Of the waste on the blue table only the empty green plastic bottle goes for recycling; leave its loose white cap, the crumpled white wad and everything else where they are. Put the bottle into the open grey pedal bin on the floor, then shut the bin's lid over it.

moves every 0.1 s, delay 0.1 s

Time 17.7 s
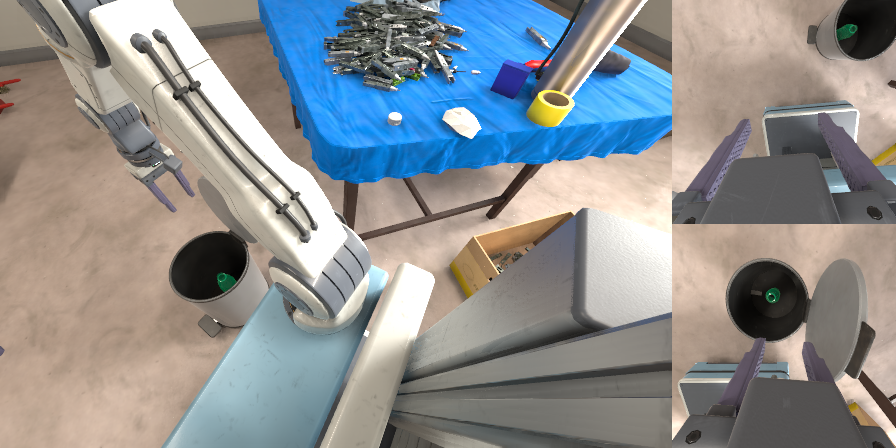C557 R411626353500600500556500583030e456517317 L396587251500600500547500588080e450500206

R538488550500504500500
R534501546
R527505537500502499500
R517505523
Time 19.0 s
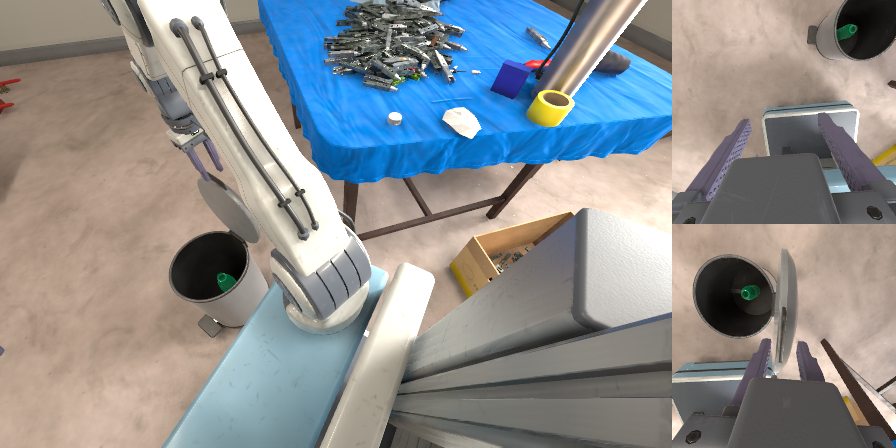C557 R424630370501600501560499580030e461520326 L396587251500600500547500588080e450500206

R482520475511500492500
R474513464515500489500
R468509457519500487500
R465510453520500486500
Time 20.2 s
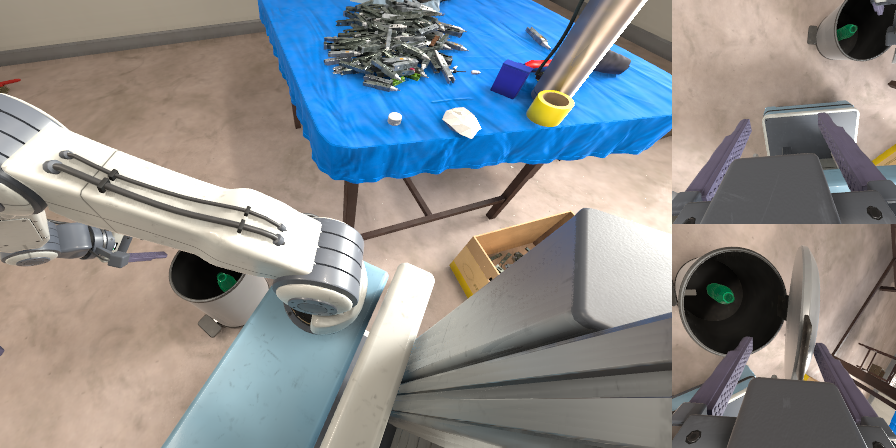C557 R395653332538577551546437562074e421550294 L396587251500600500547500588080e450500206

R479557470508500494500
R482561474506499496500
R485561478
R489560483
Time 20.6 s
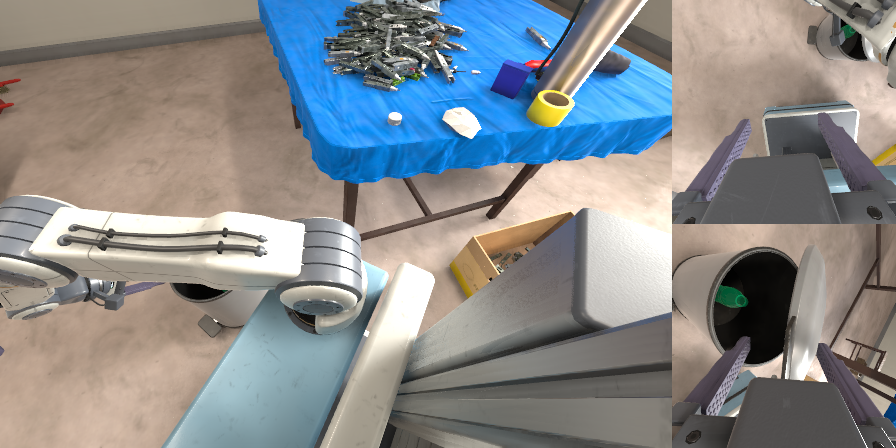C557 R389672323543571557542429557080e414575286 L396587251500600500547500588080e450500206

R492553488
R495546492
R497536495
R498529498
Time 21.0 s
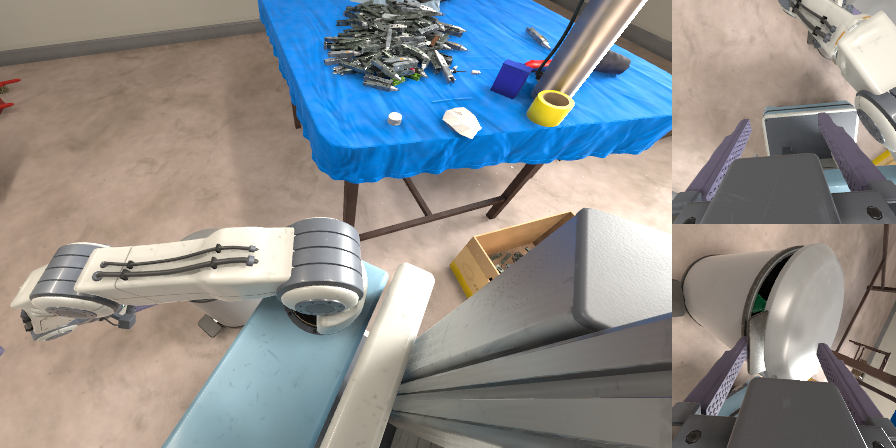C557 R387687320543570557542429556080e415594284 L396587251500600500547500588080e450500206

R499519499
hold
hold
hold
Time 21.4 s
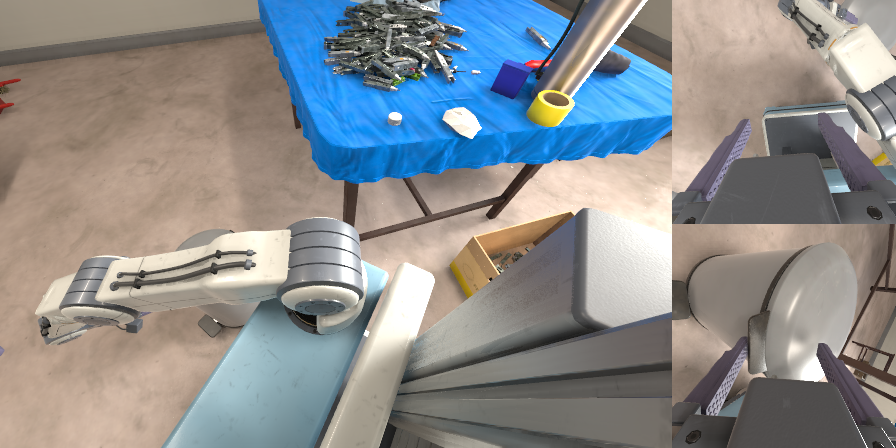C557 R386692319542570557542429557080e416600284 L396587251500600500547500588080e450500206

hold
hold
R495494494497500502500
R490486487494500504500
R488470484491500507500
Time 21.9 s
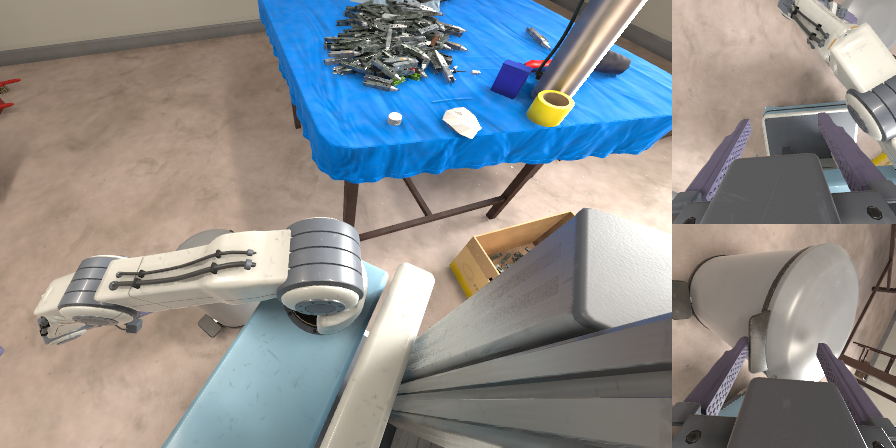C557 R385690318541572555543431558080e415597284 L396587251500600500547500588080e450500206

R489455485489501508500
R492444489488501509500
R496440493488501508500
R498448496490500507500
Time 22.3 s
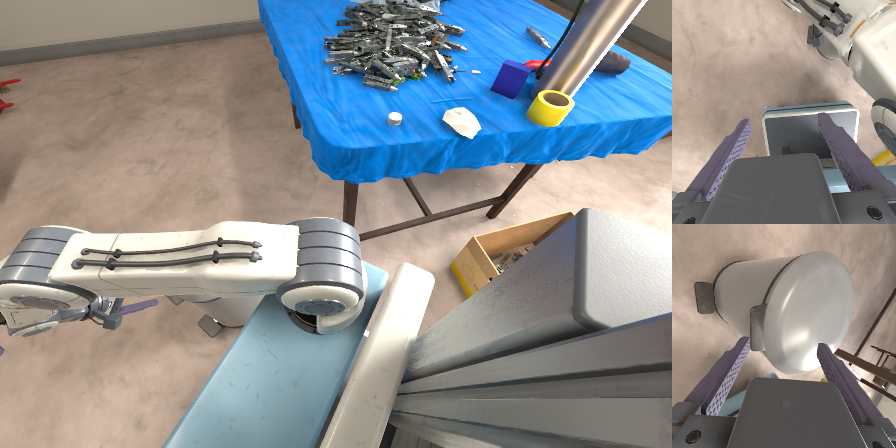C557 R382675314534582546549443566080e414573285 L396587251500600500547500588080e450500206

R500459498493500505500
R501475499
R501487500498500501500
hold
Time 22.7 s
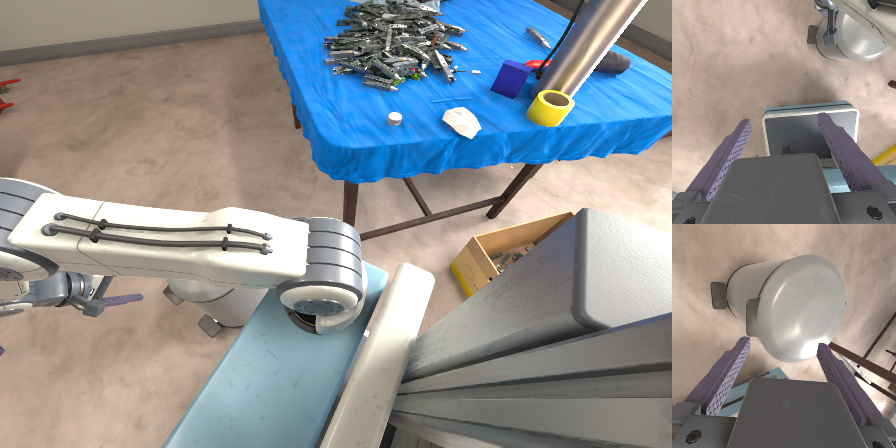C557 R382665313530586541551450569080e417560287 L396587251500600500547500588080e450500206

hold
hold
hold
hold
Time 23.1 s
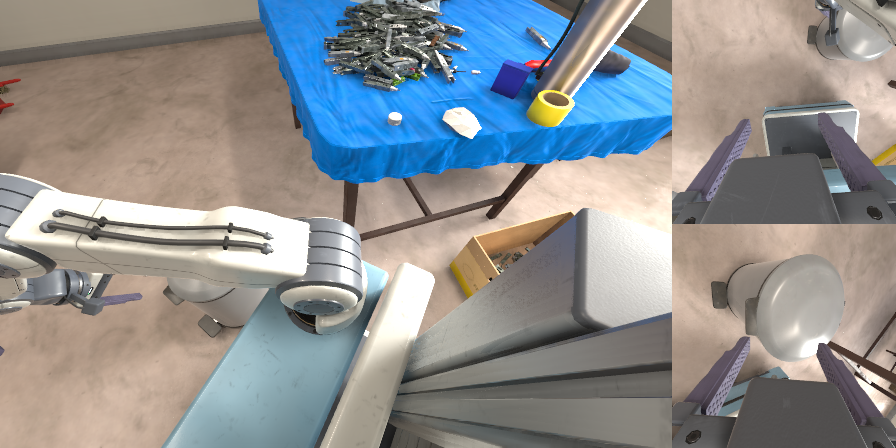C557 R382664314530586540551450570080e417560287 L396587251500600500547500588080e450500206

hold
hold
hold
hold
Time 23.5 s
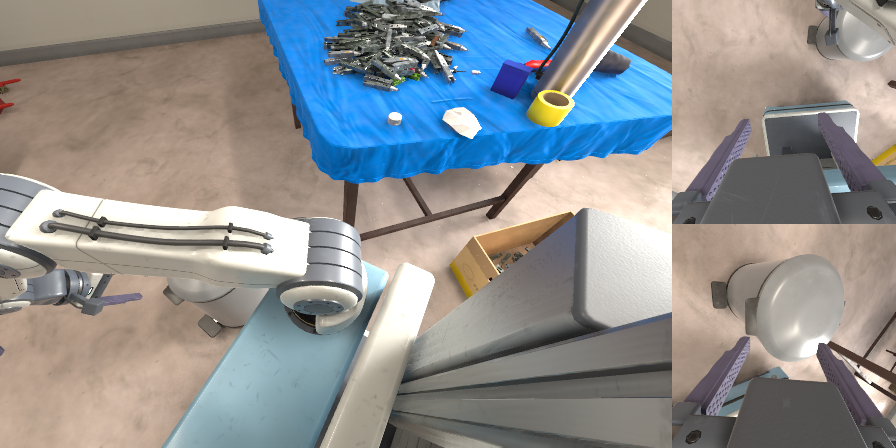C557 R382664313530586540551450569080e417560287 L396587251500600500547500588080e450500206

hold
hold
hold
hold
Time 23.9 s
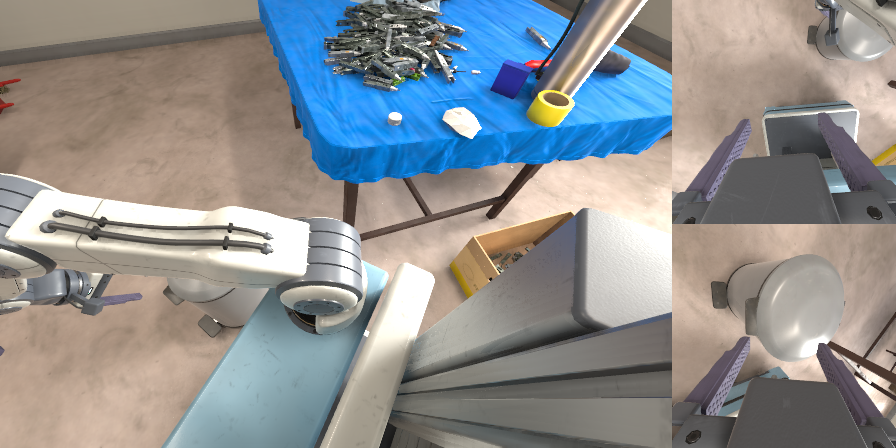C557 R382664313530586540551450569080e417560287 L396587251500600500547500588080e450500206

done
